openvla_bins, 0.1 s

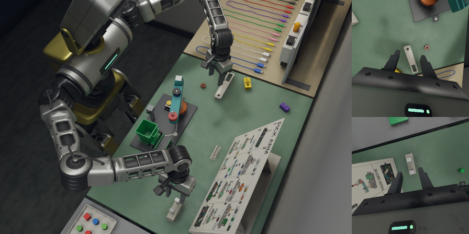R -1 268 1129, -5 71 71, -88 -37 30, 42. L 162 -160 1366, -3 58 82, -51 -71 48, 53. Base. Camera 1231, -7 -53 -85

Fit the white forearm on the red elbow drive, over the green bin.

128 128 128 128 128 128 96 134 127 134 128 123 115 131 128 128 128
